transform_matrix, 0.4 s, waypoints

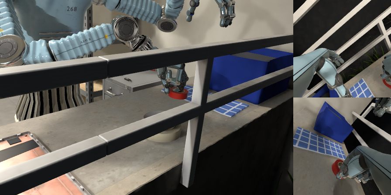R 550 154 80, 0 0 -100, 50 87 0, 0, tips 18 77 126, 17 101 127, 7 69 79, -10 64 58, -22 63 51. L 548 291 291, 0 0 -100, -100 0 0, 108, tips 16 -23 126, 25 -155 127, 7 -155 127, -11 -156 122, -28 -156 103. Camera 1034 -435 348, -66 66 -37, 68 73 6
right matrix: -0.866 0.500 0.001 0.550 0.500 0.866 0.000 0.154 -0.001 0.000 -1.000 0.080; gripper: 0.000; thumb: 0.018 0.077 0.126; index: 0.017 0.101 0.127; middle: 0.007 0.069 0.079; ring: -0.010 0.064 0.058; little: -0.022 0.063 0.051
left matrix: -0.001 -1.000 -0.001 0.548 -1.000 0.001 0.000 0.291 0.000 0.001 -1.000 0.291; gripper: 0.108; thumb: 0.016 -0.023 0.126; index: 0.025 -0.155 0.127; middle: 0.007 -0.155 0.127; ring: -0.011 -0.156 0.122; little: -0.028 -0.156 0.103

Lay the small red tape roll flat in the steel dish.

right matrix: -0.866 0.499 0.000 0.558 0.499 0.866 -0.001 0.139 -0.001 -0.001 -1.000 0.080; thumb: 0.017 0.084 0.124; index: 0.018 0.093 0.125; middle: 0.007 0.068 0.075; ring: -0.011 0.065 0.058
left matrix: 0.000 -1.000 -0.001 0.548 -1.000 0.000 0.000 0.291 0.000 0.001 -1.000 0.291
